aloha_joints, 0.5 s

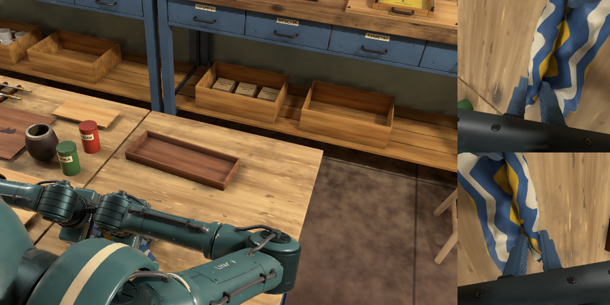R joints 62 27 -93 115 31 -83 -5, 426 -41 24, 49 6 -87, 86 10 50, 19. L joints 52 28 -84 117 25 -96 1, 414 69 23, 50 6 -87, -86 -11 -50, 19. Torso joints 388. Base. Camera -148 -415 816, 74 23 -63, 33 -94 4
[0.913, 0.481, -1.460, 2.050, 0.435, -1.670, 0.021, 0.17, 1.089, 0.476, -1.617, 2.010, 0.549, -1.454, -0.089, 0.17, 0.388, 0.000, 0.000, 0.000]

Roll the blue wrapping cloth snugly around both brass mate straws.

[0.904, 0.483, -1.471, 2.078, 0.413, -1.690, 0.040, 0.22, 1.081, 0.485, -1.627, 2.044, 0.518, -1.469, -0.069, 0.22, 0.388, 0.000, 0.000, 0.000]
